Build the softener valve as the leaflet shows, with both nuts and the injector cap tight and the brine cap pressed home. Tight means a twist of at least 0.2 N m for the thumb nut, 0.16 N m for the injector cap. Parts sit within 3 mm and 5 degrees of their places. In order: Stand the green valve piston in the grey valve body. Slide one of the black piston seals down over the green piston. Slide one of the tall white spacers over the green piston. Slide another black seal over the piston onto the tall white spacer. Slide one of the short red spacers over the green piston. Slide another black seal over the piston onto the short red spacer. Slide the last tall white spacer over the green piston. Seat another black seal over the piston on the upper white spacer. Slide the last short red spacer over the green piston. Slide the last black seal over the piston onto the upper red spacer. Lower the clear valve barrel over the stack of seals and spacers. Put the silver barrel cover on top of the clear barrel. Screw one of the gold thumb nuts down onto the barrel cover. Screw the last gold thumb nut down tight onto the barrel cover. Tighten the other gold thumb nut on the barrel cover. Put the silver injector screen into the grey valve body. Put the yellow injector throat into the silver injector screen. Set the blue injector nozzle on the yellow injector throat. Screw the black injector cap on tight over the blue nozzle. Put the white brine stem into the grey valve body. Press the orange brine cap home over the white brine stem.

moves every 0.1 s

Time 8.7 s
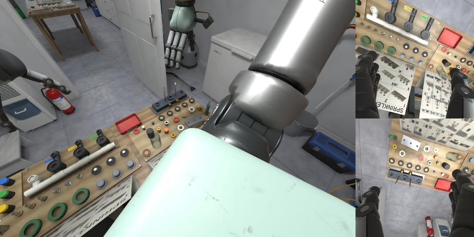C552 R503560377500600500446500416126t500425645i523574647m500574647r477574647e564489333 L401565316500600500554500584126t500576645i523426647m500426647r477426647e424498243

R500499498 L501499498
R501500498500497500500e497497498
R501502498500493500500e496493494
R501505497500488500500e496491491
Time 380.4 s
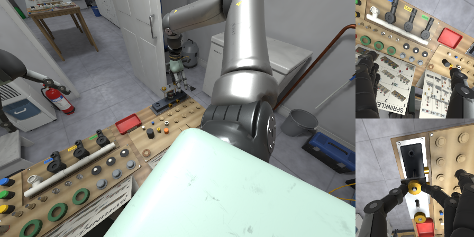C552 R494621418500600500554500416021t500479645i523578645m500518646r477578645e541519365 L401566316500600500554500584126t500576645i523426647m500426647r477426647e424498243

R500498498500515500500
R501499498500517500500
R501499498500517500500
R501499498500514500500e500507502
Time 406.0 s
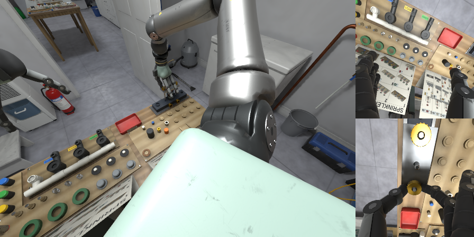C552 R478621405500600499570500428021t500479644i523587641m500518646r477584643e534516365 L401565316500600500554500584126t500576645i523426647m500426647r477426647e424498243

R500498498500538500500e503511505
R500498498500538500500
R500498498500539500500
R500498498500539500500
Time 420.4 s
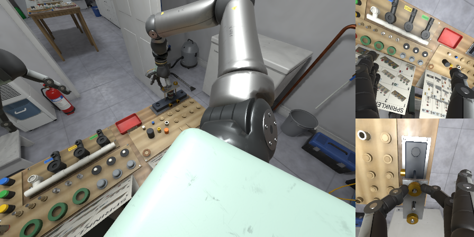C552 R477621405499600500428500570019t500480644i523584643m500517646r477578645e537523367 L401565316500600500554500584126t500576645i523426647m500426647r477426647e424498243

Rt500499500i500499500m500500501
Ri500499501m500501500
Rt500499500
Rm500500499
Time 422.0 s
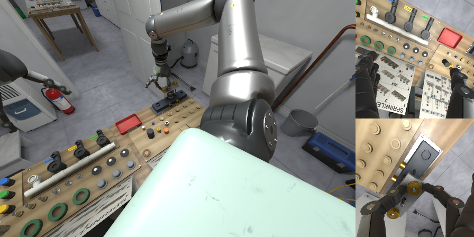C552 R477621405500600500402500519030t500475645i523599632m500523646r477602630e536521366 L401566316500600500554500584126t500576645i523426647m500426647r477426647e424498243

hold
R501499499
hold
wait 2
R501499498t500504500m500497500
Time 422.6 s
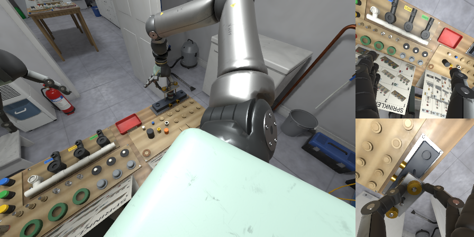C552 R478621405500600500402500518031t500474645i523603629m500523646r477602629e536521366 L401566316500600500554500584126t500576645i523426647m500426647r477426647e424498243

R501500498t500505500m500495500
Rt500505500
Rt500505500m500495500
Rt500505499m500494498
Rt500514494i500497502m500478491r500497503
Rt500523489i500494505m500465481r500495504
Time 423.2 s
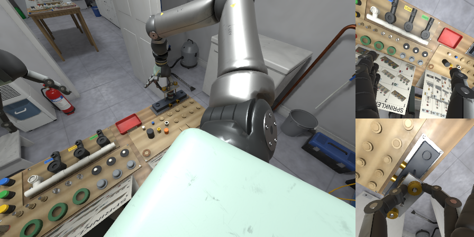C552 R478622405500600500402500518023t500479645i523603629m500520647r477602629e536521366 L401566316500600500554500584126t500576645i523426647m500426647r477426647e424498243

Rt500524489i500494505m500465481r500494505
Rt500517493i500494505m500474488r500494505
Rt500512495i500494505m500481492r500494505
R500498499500501500500t500511496i500493505m500483493r500493505
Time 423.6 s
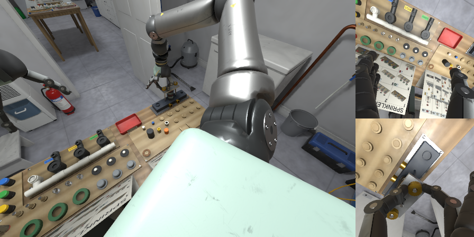C552 R478622405500600500402500518020t500480644i523596635m500518646r477596634e536521366 L401566316500600500554500584126t500576645i523426647m500426647r477426647e424498243

R500498499500505500500i500493505r500493504
R500498499501509500500i500494504r500493504
Rt500513495i500494504m500481492r500493504
R501498499500502500500t500516494m500477490r500493504
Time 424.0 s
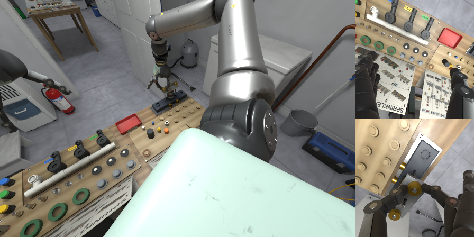C552 R478622405499600500403499526021t500479645i523588641m500518646r477587640e536521367 L401566316500600500554500584126t500576645i523426647m500426647r477426647e424498243

Rt500518492m500473487r500493504
Rt500521491i500499500m500469485r500493503
R501498499500501500500t500524489i500501499m500465481r500495503
R501498499500505500500t500525488i500500499m500463479
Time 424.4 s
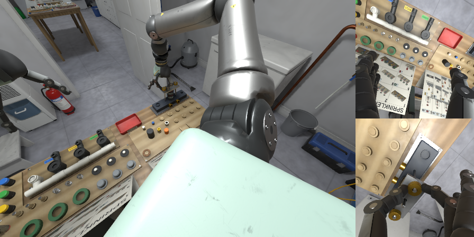C552 R478622405499600499404500527020t500480644i523585642m500518646r477579644e536521367 L401566316500600500554500584126t500576645i523426647m500426647r477426647e424498243

R501498499501509500500i500498501
R501498499501507500500i500496502
Rt500523490i500494503m500467482r500499500
Ri500496502m500466482
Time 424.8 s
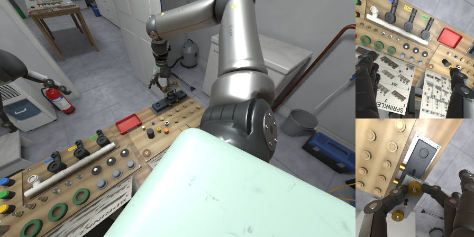C552 R478622405499600500406499535020t500480644i523583643m500518646r477578645e537522367 L401566316500600500554500584126t500576645i523426647m500426647r477426647e424498243

Rt500525488i500497501m500463479
R500498499500501500500i500498501
R500498499500505500500i500498501
R500498499500508500500
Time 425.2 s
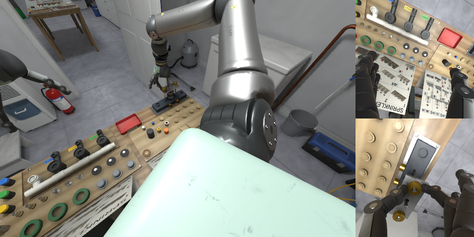C552 R478622405499600500407499538019t500480644i523579645m500518646r477577645e537522367 L401566316500600500554500584126t500576645i523426647m500426647r477426647e424498243

R500498499500506500500
hold
R500498498500501500500
hold
R500498498500501500500
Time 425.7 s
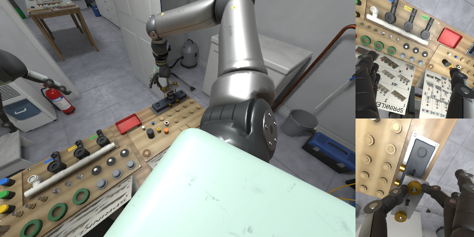C552 R478622405499600500410499543019t500480644i523578645m500517646r477577645e537522367 L401566316500600500554500584126t500576645i523426647m500426647r477426647e424498243

R500498498500505500500
R500498499500509500500
R500498499500507499500
hold
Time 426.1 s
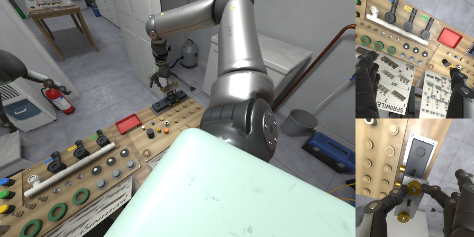C552 R477622405500600500414500550019t500480644i523578645m500517646r477577645e536522367 L401566316500600500554500584126t500576645i523426647m500426647r477426647e424498243

hold
R500498498500505500500
R500498499500509500500
R500498499500508500500
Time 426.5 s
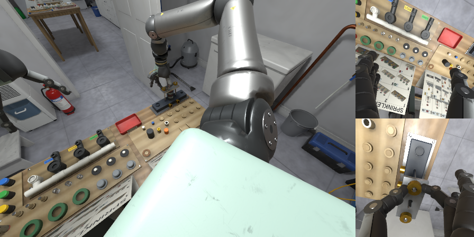C552 R477622405500600500418500557019t500480644i523578645m500517646r477577645e536523367 L401566316500600500554500584126t500576645i523426647m500426647r477426647e424498243

hold
hold
R500498499501506500500
R500498499501510500500
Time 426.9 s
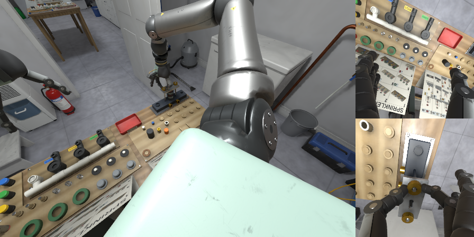C552 R478622406500600500421500561019t500480644i523578645m500517646r477577645e536523367 L401566316500600500554500584126t500576645i523426647m500426647r477426647e424498243

R500498498500507500500
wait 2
Rt500513495m500480492
Rt500501500m500499500
Rt500499500m500501500
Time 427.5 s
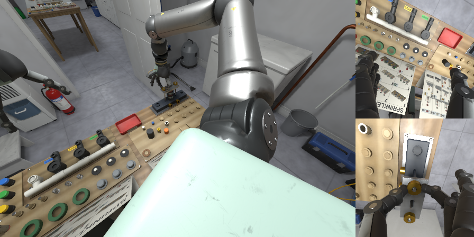C552 R478622405500600500423500564020t500480644i523578645m500518646r477577645e536523367 L401566316500600500554500584126t500576645i523426647m500426647r477426647e424498243

hold
R501499499t500500499
Rt500500499m500500499
Rt500496500i500502499m500505500r500502499
Rt500494500i500513493m500507500r500513493
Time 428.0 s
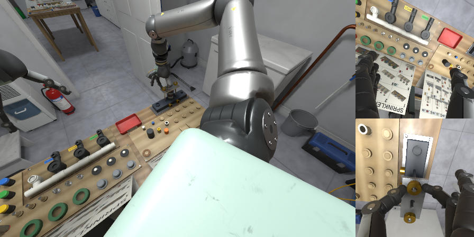C552 R478622406500600500424500565026t500477644i523578645m500520646r477578645e537523367 L401566316500600500554500584126t500576645i523426647m500426647r477426647e424498243

Rt500493500i500518489r500517491
Rt500497500i500518488r500516490
R500495498i500513491m500501500r500513491
R500487499i500509493r500506495
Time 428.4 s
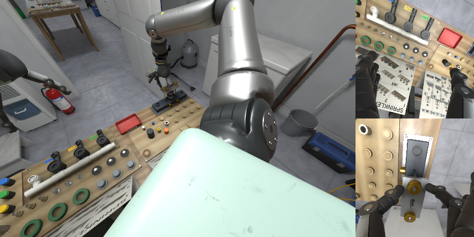C552 R478621405500600500424500565037t500472644i523599633m500526646r477596635e537523367 L401566316500600500554500584126t500576645i523426647m500426647r477426647e424498243

R501482494
R502482483500501500500i500502498r500504496
R503488474500502500500i500503497r500504496e510493495
R503496470
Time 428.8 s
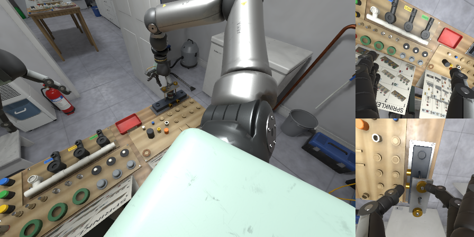C552 R478614398500600500425500566037t500472644i523599632m500526646r477601631e541520365 L401565316500600500554500584126t500576645i523426647m500426647r477426647e424498243

R503501468500501500500e510497496
R504503467500502500500e509494496
R504502466
R503502467500502500500
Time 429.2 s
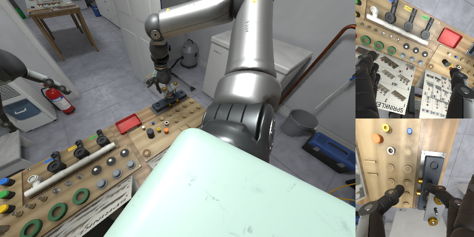C552 R479616384499600501426499568037t500472644i523600632m500526646r477602629e546519364 L401566316500600500554500584126t500576645i523426647m500426647r477426647e424498243

R503503468
R504503468499502500500
R504505468
R503509470500501500500
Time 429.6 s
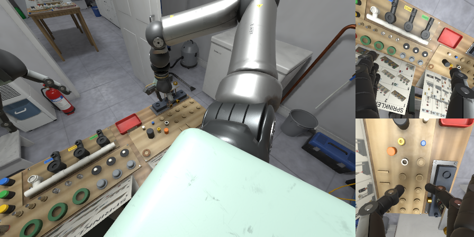C552 R481618371499600500428500569037t500472644i523600632m500526646r477602629e550521364 L401566316500600500554500584126t500576645i523426647m500426647r477426647e424498243

R503516475500501500500
R503523482
R502528488
R502530492
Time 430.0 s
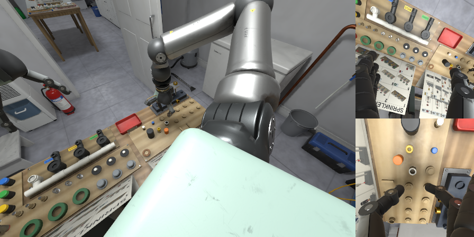C552 R482628365500600500429500570037t500472644i523600632m500526646r477602629e549524365 L401566316500600500554500584126t500576645i523426647m500426647r477426647e424498243

R502529494
R501529496
R500525497
R500517498
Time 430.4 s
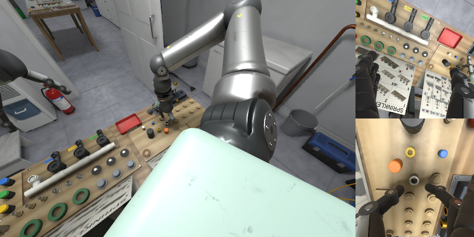C552 R482642363500600500429500570037t500472644i523600632m500526646r477602629e544527367 L401566316500600500554500584126t500576645i523426647m500426647r477426647e424498243

R500509498
R501503498
hold
hold
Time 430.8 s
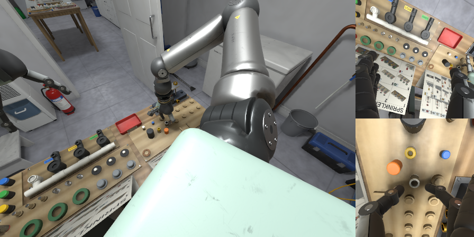C552 R482643363499600500429500570037t500472644i523600632m500526646r477602629e543528368 L401566316500600500554500584126t500576645i523426647m500426647r477426647e424498243

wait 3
R500499499
hold
hold
R500503499i500503497
R500507498
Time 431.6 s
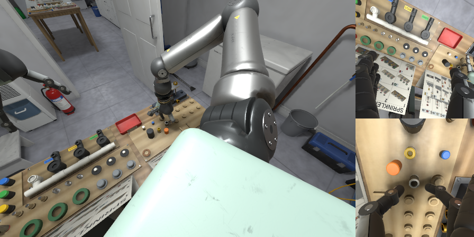C552 R482644363500600500429500570037t500472644i523600632m500526646r477602629e542529368 L401566316500600500554500584126t500576645i523426647m500426647r477426647e424498243

R500510498t500503500i500502498m500494499r500498502
R500511498t500500501i500503497m500500501r500501500
R500509498
R501506498t500503499i500503497m500496499r500499501
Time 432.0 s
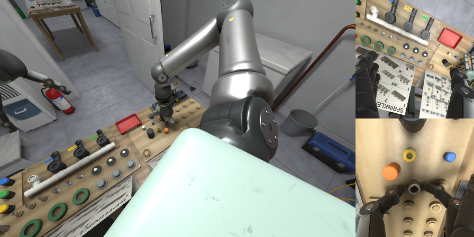C552 R482649363500600500429500570035t500472645i523599632m500525647r477603629e540530369 L401566316500600500554500584126t500576645i523426647m500426647r477426647e424498243

Rt500501500i500504497m500499500r500499500
Rt500503499m500496499
R500499499t500505499i500502498m500493498r500498502
R500499499t500501500i500502498m500501500r500502499
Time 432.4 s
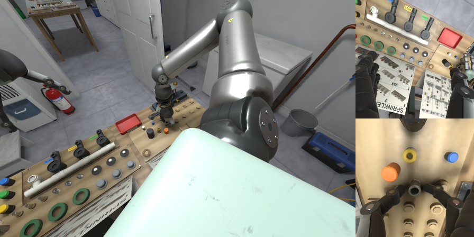C552 R482650363500600500429500570029t500475644i523601630m500521646r477601630e539530369 L401566316500600500554500584126t500576645i523426647m500426647r477426647e424498243

Rm500501501
Rt500502501m500499502
Rt500506501m500495501
Rt500510500m500495500
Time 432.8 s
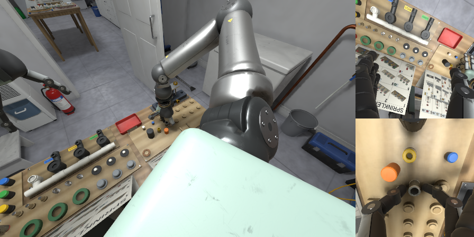C552 R482650363499600500429500570025t500477645i523602629m500520647r477603629e539530369 L401566316500600500554500584126t500576645i523426647m500426647r477426647e424498243

Rt500505500m500494500
Rt500505500m500495500
Rt500501499m500495498
Rt500505498i500496504m500491496r500497502
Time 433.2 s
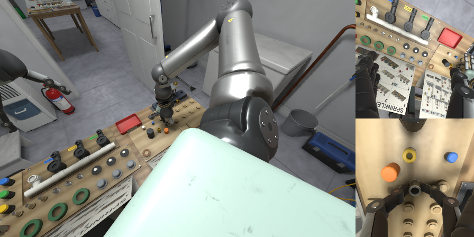C552 R482650363499600500429500570018t500481645i523602629m500517647r477603629e539530369 L401566316500600500554500584126t500576645i523426647m500426647r477426647e424498243

Rt500507497i500494505m500488495r500493506
Rm500489496
Rt500508497i500494505r500494505
Ri500494505r500494505
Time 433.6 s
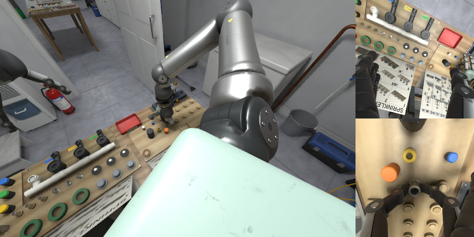C552 R482650363499600500429500570016t500482645i523597634m500516646r477597634e539530369 L401566316500600500554500584126t500576645i523426647m500426647r477426647e424498243

Ri500493505r500494505
Rm500489496r500493505
hold
R501497499i500495503r500497502
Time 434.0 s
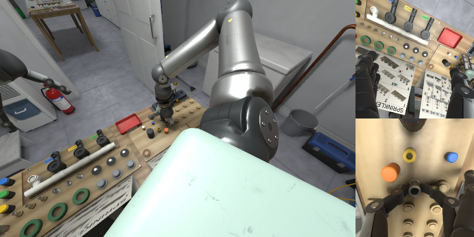C552 R482650363499600500429500570016t500482645i523590639m500516646r477589640e539530369 L401566316500600500554500584126t500576645i523426647m500426647r477426647e424498243

R501495499i500494503
R501493499
R501492498i500495503r500499501
R500494498i500495503
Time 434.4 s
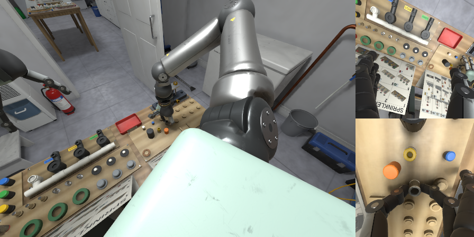C552 R482647363499600500429500570016t500482645i523584642m500516646r477589640e541530369 L401566316500600500554500584126t500576645i523426647m500426647r477426647e424498243

R500496499
R500497499i500498501r500500499
hold
hold
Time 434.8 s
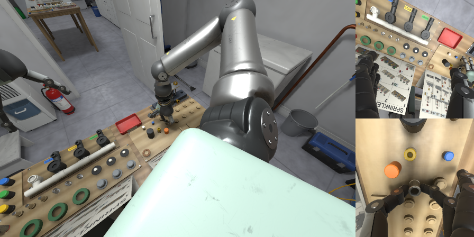C552 R482647363499600500429500570016t500482645i523580645m500516646r477586642e541529369 L401566316500600500554500584126t500576645i523426647m500426647r477426647e424498243

R500491499
R500482500
R498477504
R495476510500501500500
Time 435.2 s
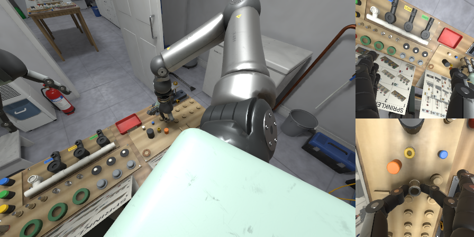C552 R481641364499600500429500570016t500482644i523581644m500516646r477584643e544527367 L401566316500600500554500584126t500576645i523426647m500426647r477426647e424498243

R491483518
R488492524500501499500
R487498526
R486499526500501500500
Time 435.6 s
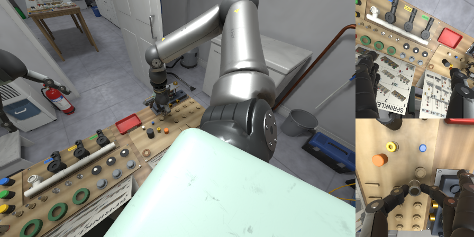C552 R477636374500600500430500571016t500482644i523581644m500516646r477584643e539524367 L401566316500600500554500584126t500576645i523426647m500426647r477426647e424498243

R487499527501502501500
R489499527
R489498527501501500500
R488497526500501500500
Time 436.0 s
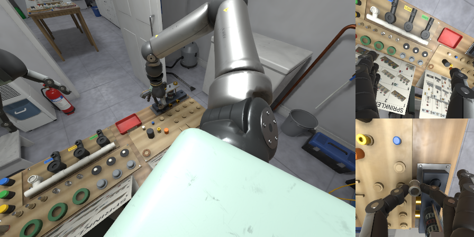C552 R471636386500600500431500573016t500482644i523581644m500516646r477584643e531523368 L401566316500600500554500584126t500576645i523426647m500426647r477426647e424498243

R487500526500501500500
R488504525
R493507515501501501500
R498508504501501501500
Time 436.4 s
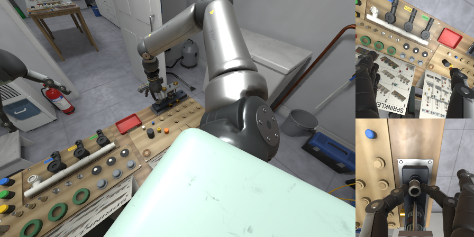C552 R466638396500600500432500573016t500482644i523581644m500516646r477584643e524524368 L401566316500600500554500584126t500576645i523426647m500426647r477426647e424498243

R501505499
R501501499
hold
hold
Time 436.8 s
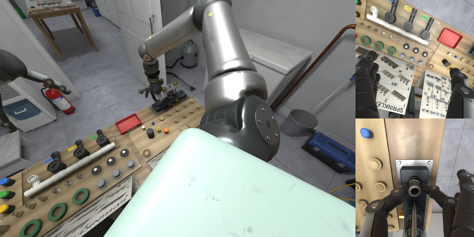C552 R466640397499600500432499574016t500482644i523581644m500516646r477584643e523525368 L401565316500600500554500584126t500576645i523426647m500426647r477426647e424498243

hold
R501500498
R501502498
R500502498
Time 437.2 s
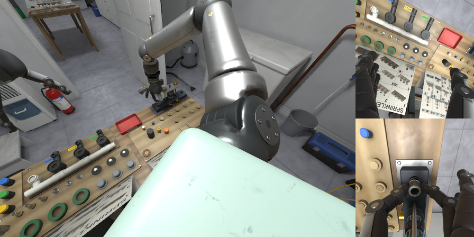C552 R466641396499600500432499574016t500482644i523581644m500516646r477584643e523525369 L401566316500600500554500584126t500576645i523426647m500426647r477426647e424498243

R500502499
R500502499
R501503499
R501502499
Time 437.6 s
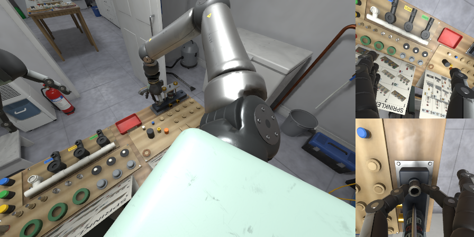C552 R466642397499600500432499574016t500482644i523581644m500516646r477584643e523526369 L401566316500600500554500584126t500576645i523426647m500426647r477426647e424498243

R501501499
R501500499
R501500499
hold
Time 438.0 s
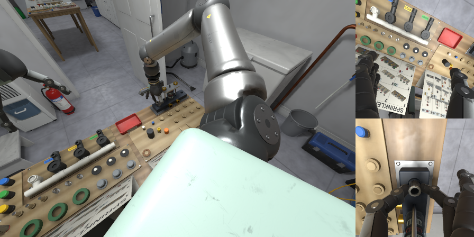C552 R466643397499600500432499574016t500482644i523581644m500516646r477584643e522527369 L401566316500600500554500584126t500576645i523426647m500426647r477426647e424498243

hold
hold
R500500499
hold
R501500499
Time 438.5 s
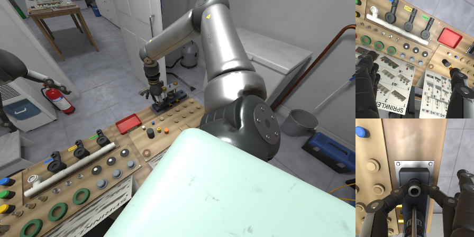C552 R466643397499600500432499574015t500482644i523581644m500515646r477584643e522527369 L401566316500600500554500584126t500576645i523426647m500426647r477426647e424498243

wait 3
Rt500504499m500495498r500503499
Rt500500501m500499500r500501500
Rt500499500m500501500
Rr500498501
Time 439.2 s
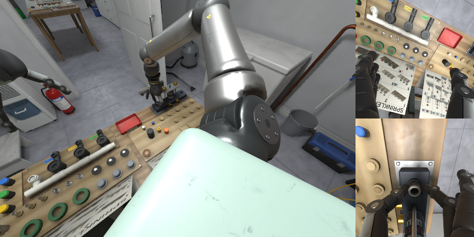C552 R466643397499600500432499574017t500481645i523581644m500516646r477585643e522527369 L401566316500600500554500584126t500576645i523426647m500426647r477426647e424498243

R500500499t500499499m500501500
Rt500499500i500501499m500502500r500499500
R500499498t500495500i500505497m500506500r500504498
Rt500494500i500513492r500512492
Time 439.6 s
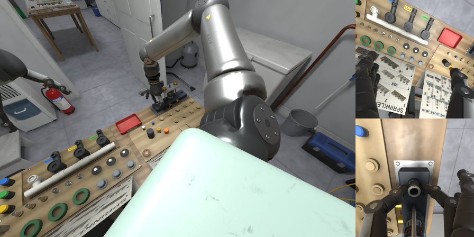C552 R466644397499600500432499574021t500479645i523581644m500519646r477583643e522527369 L401566316500600500554500584126t500576645i523426647m500426647r477426647e424498243

Ri500514492m500504500r500513491
Rt500498500i500513491
R500495498i500511492r500509492
R500488498i500508494r500508494
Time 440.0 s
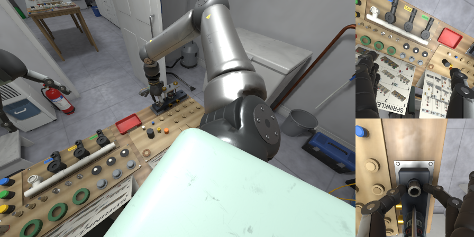C552 R466643397499600500432499574030t500475645i523597634m500523646r477596634e522527369 L401566316500600500554500584126t500576645i523426647m500426647r477426647e424498243

R501481496
R502477491500501500500r500504497
R503480483500502500500i500501499
R503489474500502500500i500502498
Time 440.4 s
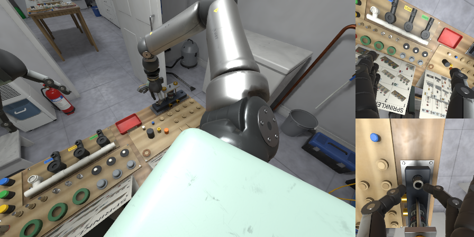C552 R467635393499600500433499575029t500475645i523601631m500523646r477603629e527523368 L401566316500600500554500584126t500576645i523426647m500426647r477426647e424498243

R503496470500503499500
R503499470500503499500
R504500470500503500500i500503497
R505500470499503500500
